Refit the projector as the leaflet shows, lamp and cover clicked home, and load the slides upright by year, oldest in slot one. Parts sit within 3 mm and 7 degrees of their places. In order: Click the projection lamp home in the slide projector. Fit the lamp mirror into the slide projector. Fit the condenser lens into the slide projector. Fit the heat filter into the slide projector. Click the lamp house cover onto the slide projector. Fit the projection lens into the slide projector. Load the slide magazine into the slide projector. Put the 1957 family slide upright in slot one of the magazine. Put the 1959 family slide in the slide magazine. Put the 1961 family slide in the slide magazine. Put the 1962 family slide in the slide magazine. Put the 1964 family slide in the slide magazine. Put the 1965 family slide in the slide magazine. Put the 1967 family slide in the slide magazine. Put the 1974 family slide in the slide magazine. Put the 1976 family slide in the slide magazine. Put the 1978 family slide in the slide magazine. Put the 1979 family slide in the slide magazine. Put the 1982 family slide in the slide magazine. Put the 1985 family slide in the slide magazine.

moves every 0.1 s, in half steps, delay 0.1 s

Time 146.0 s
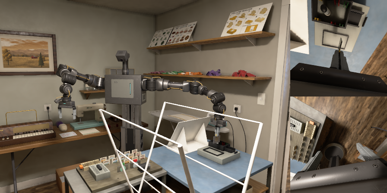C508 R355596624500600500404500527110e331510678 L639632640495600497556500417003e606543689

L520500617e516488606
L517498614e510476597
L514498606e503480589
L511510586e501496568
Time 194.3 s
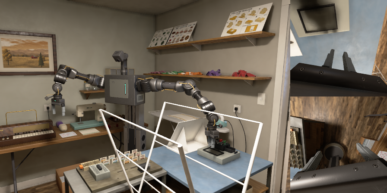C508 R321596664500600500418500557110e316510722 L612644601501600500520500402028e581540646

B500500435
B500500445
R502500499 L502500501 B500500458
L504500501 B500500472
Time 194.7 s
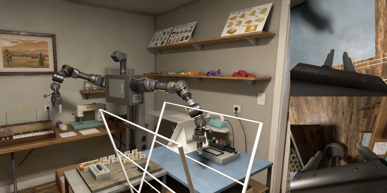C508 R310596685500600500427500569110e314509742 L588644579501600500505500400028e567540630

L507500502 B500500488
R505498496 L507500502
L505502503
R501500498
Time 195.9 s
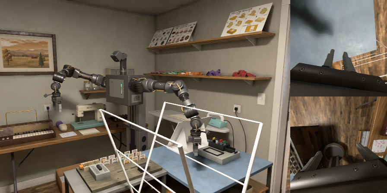C508 R309596689500600500430500571110e314510748 L582644578501600500500500400028e562539626

L443496592500514500500
L436498602501516502500
L435500604501518502500e537472570
L430500604501518502500e532478566
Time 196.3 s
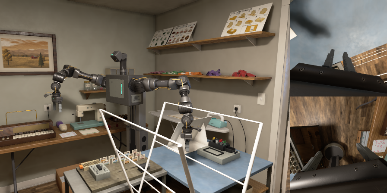C508 R309596690500600500430500571110e314510748 L569644598501600499489500401028e573531642

L427500600501518502500e524484555
L419500592501520502500
L409500581501522502500
L397500561502522501500
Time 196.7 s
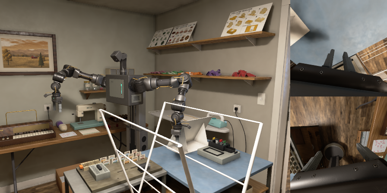C508 R309596690500600500430500571110e314510748 L556644615501600499477499403028e576528650

L388500539502522499500
L380502510500524500500e473526437
L380502489501524502500e463538423
L384500467501520502500e452542414
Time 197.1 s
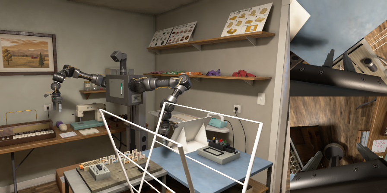C508 R308596690500600500430500571110e314510748 L533644622501600499462499408028e573530644

L388500453502518501500e440544407
L390500445502518499500
L393500440500518500500
L395500439500518500500
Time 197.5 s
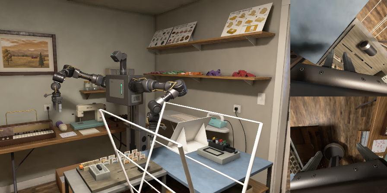C508 R309596690500600500430500571110e314510748 L511644612500600500450500413028e562539626

L395500439500518500500
L395500439500516500500
L395500439500516500500
L395500439500516500500e404518441
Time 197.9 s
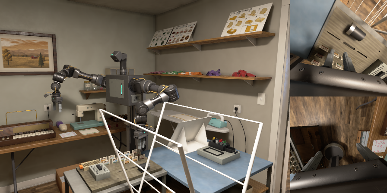C508 R309596690500600500430500571110e314510748 L490644600500600500440500420028e545546611

L393498440500518500500
L395498439498518501500
L393500440498518501500
L395500439500518500500
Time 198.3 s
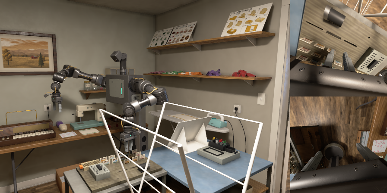C508 R308596689500600500430500571110e314510748 L469644588500600500431500428028e525550600

L392500438500518500500
L395498439498516501500
L395498441498516501500e385500484
L397498440498516501500e376496488
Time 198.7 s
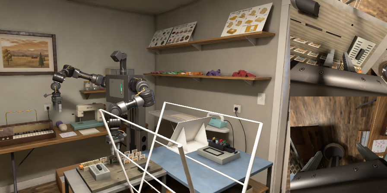C508 R308596689500600500430500571110e314510748 L445644575500600501422500438028e497553594

L402502443498516501500
L421516452498514501500
L442532465498510501500
L469542480500506500500
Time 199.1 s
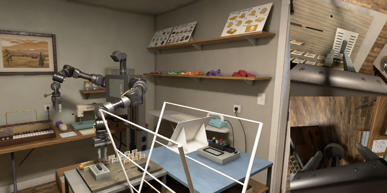C508 R308596690500600500430500571110e314510748 L428647566500600500416500446028e475554595

L487540491
L501526498
L500508500498500501500
hold
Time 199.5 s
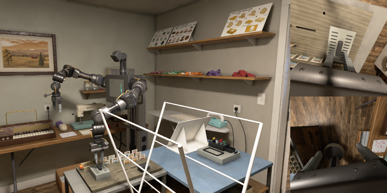C508 R308596689500600500430500571110e314510748 L426652564500600501415500447028e471557596

hold
hold
hold
L500516500
L498532501
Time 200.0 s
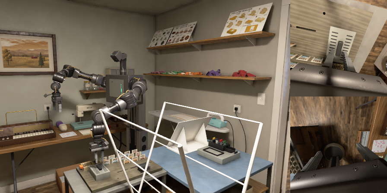C508 R308596690500600500430500571110e314510748 L426652564500600500416500446028e471557596

L498544501
L498542499
L498536501
L500526500498498501500
